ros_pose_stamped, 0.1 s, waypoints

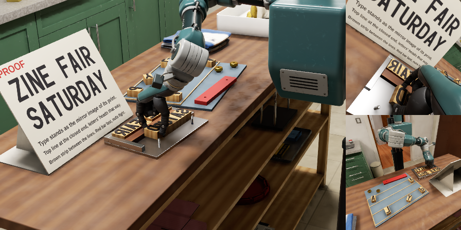R 403 129 38, 0 0 -100, 100 -10 0, 23, tips 16 21 125, 15 73 125, 7 45 63, -10 43 56, -22 42 51. Base. Camera -291 1236 664, 45 -79 -41, -88 -48 -5
pose: {position: {x: 0.4035, y: 0.1292, z: 0.0382}, orientation: {x: -0.741, y: -0.671, z: -0.001, w: 0.001}}
gripper: {position: 0.0229}
thumb: {thumb_x: 0.0162, thumb_y: 0.0208, thumb_z: 0.1245}
index: {index_x: 0.0153, index_y: 0.0727, index_z: 0.1253}
middle: {middle_x: 0.0067, middle_y: 0.0449, middle_z: 0.0627}
ring: {ring_x: -0.0103, ring_y: 0.0429, ring_z: 0.0562}
little: {little_x: -0.0219, little_y: 0.0420, little_z: 0.0511}
base: {forward: 0.0000, left: 0.0000, turn_left: 0.000}

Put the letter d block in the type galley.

pose: {position: {x: 0.4038, y: 0.1263, z: 0.0374}, orientation: {x: -0.741, y: -0.671, z: -0.001, w: 0.001}}
gripper: {position: 0.0091}
thumb: {thumb_x: 0.0160, thumb_y: 0.0317, thumb_z: 0.1227}
index: {index_x: 0.0167, index_y: 0.0609, index_z: 0.1232}
ring: {ring_x: -0.0097, ring_y: 0.0418, ring_z: 0.0565}
little: {little_x: -0.0212, little_y: 0.0410, little_z: 0.0518}
base: {forward: -0.0003, left: 0.0002, turn_left: 0.000}
